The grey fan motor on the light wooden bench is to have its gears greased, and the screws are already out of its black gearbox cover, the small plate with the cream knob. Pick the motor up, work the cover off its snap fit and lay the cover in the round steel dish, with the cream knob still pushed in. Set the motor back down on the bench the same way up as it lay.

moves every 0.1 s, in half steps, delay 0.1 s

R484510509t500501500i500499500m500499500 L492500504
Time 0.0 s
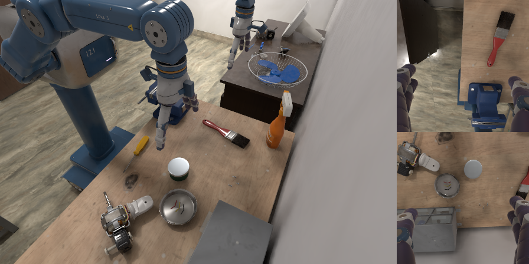C548 R488601347503600498546500589126t500425646i512574647m488574647e411553386 L537613448500600500454500411126t500575645i512426647m488426647e461551487

R476518503502514502500t500505500i500495500m500495500
R473520487500534502500
R466526472500558502500t500504500i500496500m500496500
R460532458500582502500t500504500i500497500m500497500
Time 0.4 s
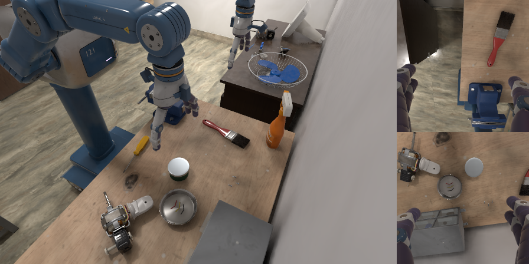C548 R486603344502600498560500580122t500430646i512569647m488569647e409552386 L538612448500600500454500411126t500575645i512426647m488426647e461551487

R455532452500592500500t500507502i500494501m500494501
R453534452500596498500t500502500i500498500m500498500
R454532456498598498500t500507502i500494501m500494501
R454532456498598498500t500498499i500501499m500501499
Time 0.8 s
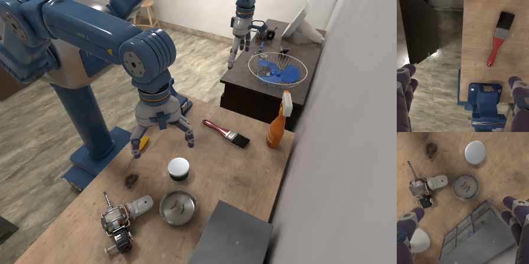C548 R479610333501600497597499525113t500435647i512565647m488565647e405551380 L538613448500600500454500411126t500575645i512426647m488426647e461552487

R454532458498596498500t500506501i500495501m500495501 L490502505
R454534460498598498500t500496498i500503499m500503499
R454536464498598498500
R452538467498600498500i500504499m500504499
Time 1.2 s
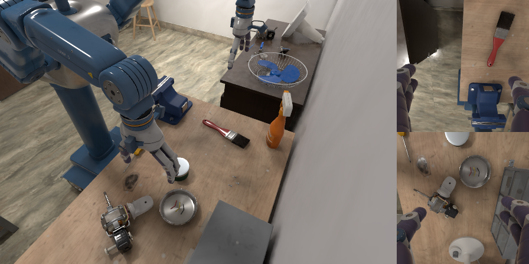C548 R471617324500600496590498456110t500436646i512563647m488563647e400550375 L538613448500600500454500411126t500575645i512426647m488426647e461551487

R452538471498598498500
R452538473498598496500
R453538475498596496500
R453538479500596498500
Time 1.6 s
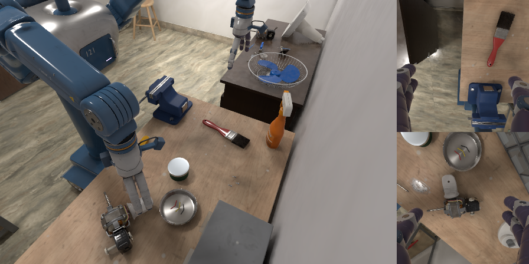C548 R462626317499600496538496407116t500433645i512566647m488566647e394550369 L538613448500600500454500411126t500575645i512426647m488426647e461551487

R455540482500596498500
R455542484498598496500
R455542488498598496500
R455540490500600496500
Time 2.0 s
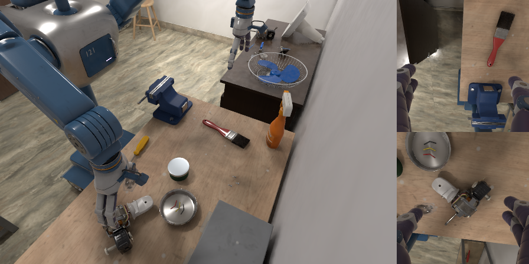C548 R454635313499600497468496405116t500433645i512566647m488566647e389551364 L538613448500600500454500411126t500575645i512426647m488426647e461551487

R458540494502598496500
R458542496502596498500
R460542500502592498500
R466536504502584498500
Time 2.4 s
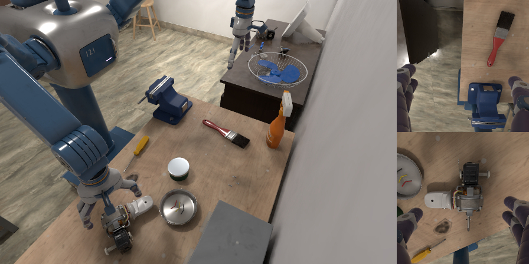C548 R446645311500600499414499449116t500433645i512566647m488566647e382553359 L537613448500600500454500411126t500575645i512426647m488426647e461551487

R472526506502568498500
R478516505500544498500
R486508505500524500500
R490502503
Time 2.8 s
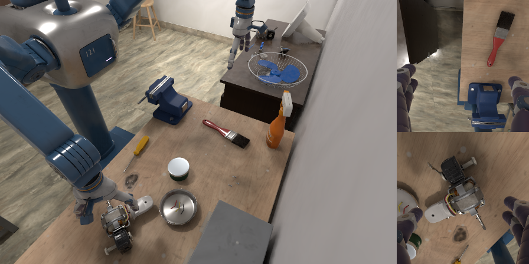C548 R442650312502600499401502489116t500433645i512566647m488566647e378554356 L537613448500600500454500411126t500575645i512426647m488426647e461551487

hold
hold
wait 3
R490496503
hold
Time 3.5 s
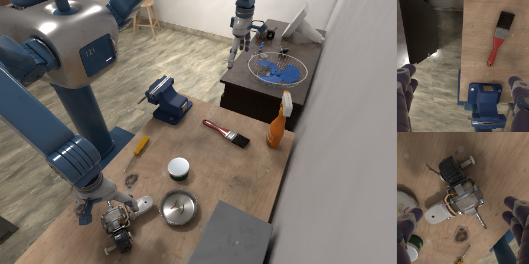C548 R442650312501600500400501491116t500433645i512566647m488566647e378554355 L538613448500600500454500411126t500575645i512426647m488426647e461551487

R490496503
hold
hold
R492524500500502500500t500505500i500495500m500495500
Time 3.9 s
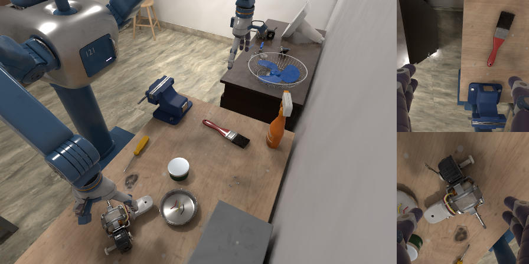C548 R442650312501600500400501491116t500433645i512566647m488566647e377554355 L537613448500600500454500411126t500575645i512426647m488426647e461551487

R492552498
R492572498t500502500i500501500m500501500
R492578498498502500500t500507501i500496501m500496501
R492572500t500501500i500499500m500499500
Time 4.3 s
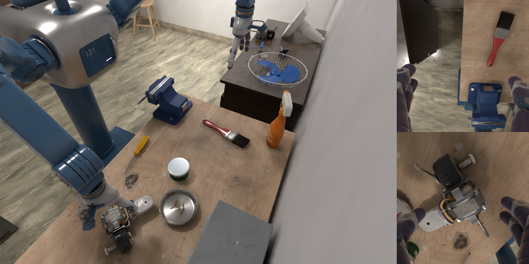C548 R442660312501600500400501491108t500437645i512562647m488562647e380558353 L538613448500600500454500411126t500575645i512426647m488426647e461551487

R492558502t500506502i500493501m500493501
R492542502500502500500t500514502i500487501m500487501
R492530502t500502500i500499500m500499500
R494514500t500494498i500504499m500504499
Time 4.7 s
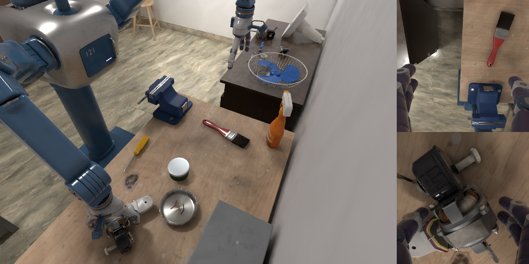C548 R442673312501600500400501492096t500444647i512556648m488556648e385564351 L538613448500600500454500411126t500575645i512426647m488426647e461551487

Rt500490498
R492496500
hold
Rt500509500i500496500m500496500
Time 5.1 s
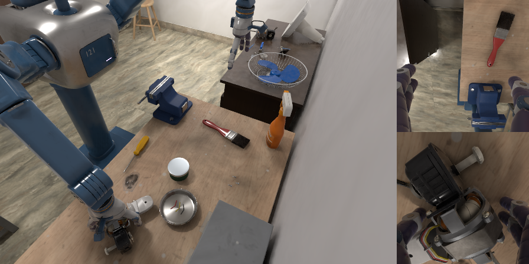C548 R442676312501600500400501492104t500439646i512560647m488560647e386565351 L538613448500600500454500411126t500575645i512426647m488426647e461551487

R490496503t500508500
R488496503500500502500t500505500i500496500m500496500
R488496503i500496500m500496500
Ri500496500m500496500
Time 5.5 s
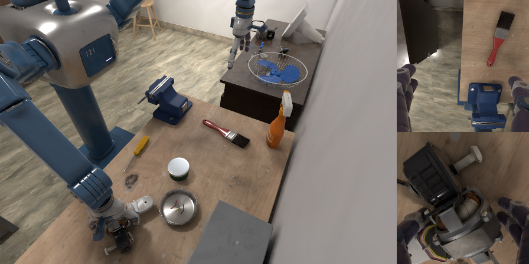C548 R441675312501600500400501492094t500446646i512556647m488556647e385565351 L538613448500600500454500411126t500575645i512426647m488426647e461551487

Rt500501500i500496500m500496500
Rt500502500i500495500m500495500
Rt500503500i500495500m500495500
Rt500503500i500495500m500495500
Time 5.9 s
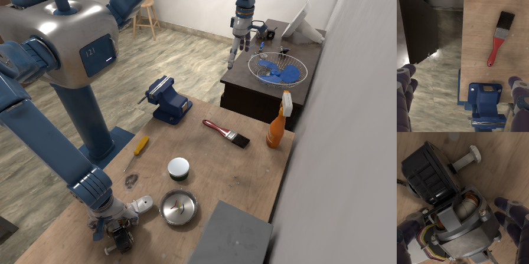C548 R441675312501600500400501492088t500446646i512551647m488551647e385565351 L538613448500600500454500411126t500575645i512426647m488426647e461551487

Rt500503500i500495500m500495500
Rt500503500i500495500m500495500
Rt500503500i500495500m500495500
Rt500499500i500495500m500500499
Ri500495500m500501500
Ri500495500
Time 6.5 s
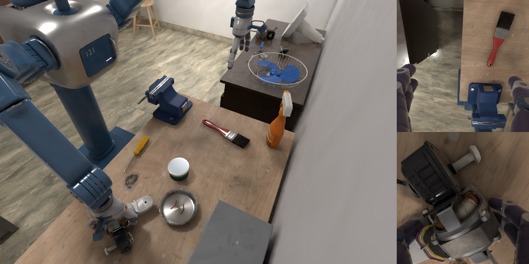C548 R441675312501600500400501492078t500449646i512542647m488547646e385565351 L538613448500600500454500411126t500575645i512426647m488426647e461551487

Ri500495500
Rt500511500i500494500m500492500
Rt500524498i500484498m500482499
Rt500536493i500475495m500473496
Rt500534492i500472494m500471495
Rt500536490i500468492m500467493
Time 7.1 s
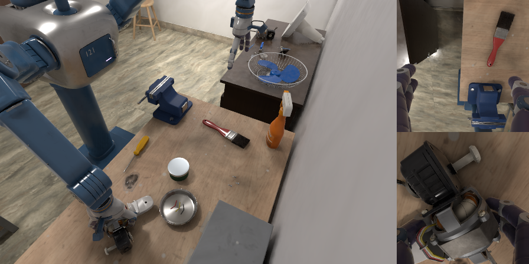C548 R441676312500600500400500492066t500458645i512539647m488543647e385565351 L537613448500600500454500411126t500575645i512426647m488426647e461551487

R492494502498502500500i500467492m500466493
hold
hold
hold
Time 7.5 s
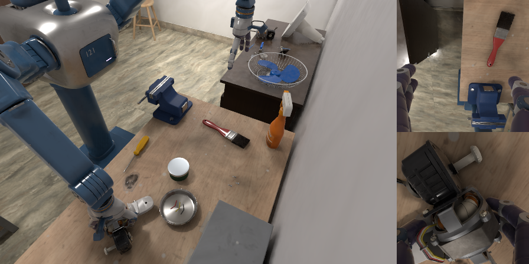C548 R441676312499600500400499492064t500460645i512539647m488543647e386565351 L538613448500600500454500411126t500575645i512426647m488426647e461551487

hold
hold
R494492504
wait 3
R492472502 L480508503496512504500t500488500i500512500m500512500
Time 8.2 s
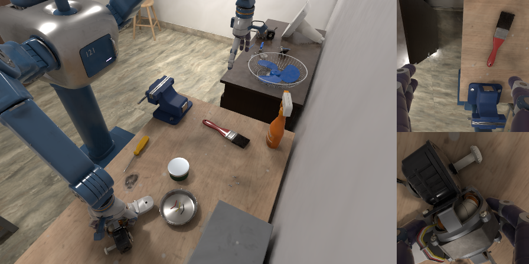C548 R441676312499600500400499492064t500460645i512539647m488543647e386565351 L538613447500600500454500411126t500575645i512426647m488426647e461551487

R490448503 L470518498491526511500
R488422505 L456528492483542519500t500489500i500511500m500511500
R486402509 L445532489477554523500t500494501i500504501m500504501
R487396515502502500500 L441534487471560522500t500501500i500501500m500501500
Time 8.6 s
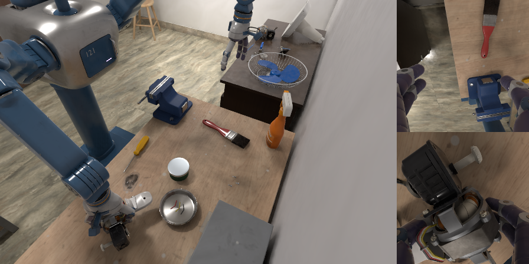C548 R441665312500600500400500492064t500459645i512538647m488543647e382561352 L532618445489599493436487425107t500563646i512438647m488438647e461551488

R487408525508504500500 L441530485467558520500t500501499
R492426540514506501500 L441526483461558518500t500499500i500501500m500501500
R499444558520508503500 L443520481459556516500t500484502i500513501m500513501
R508464580528512502500 L445516483455554514500t500499500i500499500m500499500
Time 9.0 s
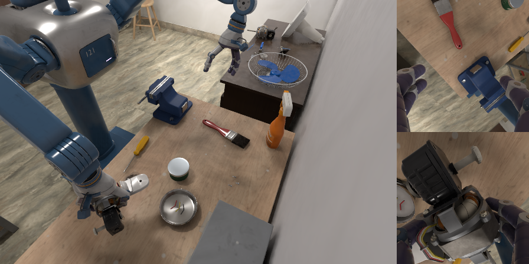C548 R440649318500600506400500495064t500459645i512538647m488543647e375553356 L520624440469593478414463464105t500562646i512440647m488440647e462551490

R515480593534514502500 L445514483453552511500t500492500i500505500m500505500
R520490601538516502500 L449510483448548507500t500508498i500494499m500494499
R524492605540516502500 L449504481446546505500i500496499m500496499
R526490605540516502500 L453500483444540501500
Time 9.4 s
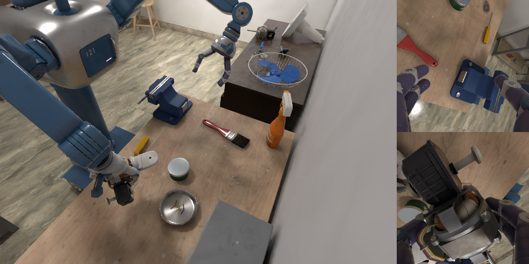C548 R445647339500595531400498505064t500459645i512538647m488543647e379550360 L509627435452579462413453513098t500558646i512443647m488443647e463552492

R528486605542518502500 L455498482442536497500
R530478603544518502500 L457494484438534495500
R532474600544518502500 L461490484437530491500
R536470600546520501500 L465488484435526488500
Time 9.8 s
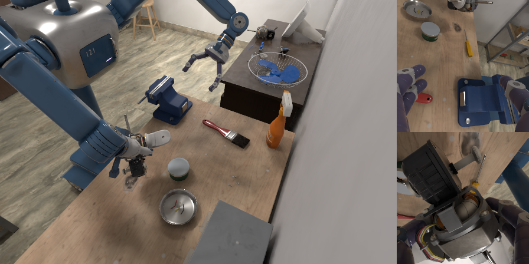C548 R452644361503582558402492516064t500459645i512538647m488543647e386550363 L500626430441560446421470553106t500562645i512440647m488440647e465552494

R537468598546522501500 L469486484435520486500
R543462594548522499500 L471484486433516482500
R547456592548522499500 L475482487433510478500
R551454583548524499500 L481482489437506475500
